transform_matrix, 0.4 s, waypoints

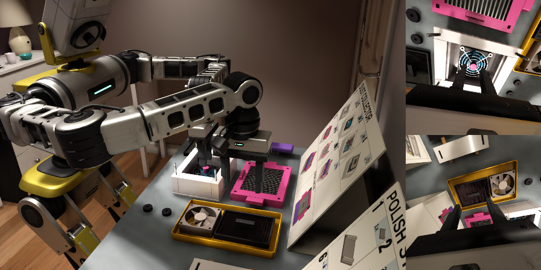R 541 -135 941, 0 0 -100, -100 -1 0, 58. L 382 52 876, 0 0 -100, 2 -100 0, 30. Base. Camera 710 -734 1351, -35 83 -43, 93 36 -6
right matrix: 0.013 -1.000 -0.002 0.541 -1.000 -0.013 0.002 -0.135 -0.002 0.002 -1.000 0.941; gripper: 0.058
left matrix: 1.000 0.019 -0.001 0.382 0.019 -1.000 -0.002 0.052 -0.001 0.002 -1.000 0.876; gripper: 0.030
base: 0.000 0.000 0.000

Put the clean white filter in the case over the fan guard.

right matrix: 0.014 -1.000 -0.001 0.541 -1.000 -0.014 0.002 -0.135 -0.002 0.001 -1.000 0.941
left matrix: 1.000 0.013 0.007 0.378 0.013 -1.000 0.000 0.064 0.007 0.001 -1.000 0.930; gripper: 0.027
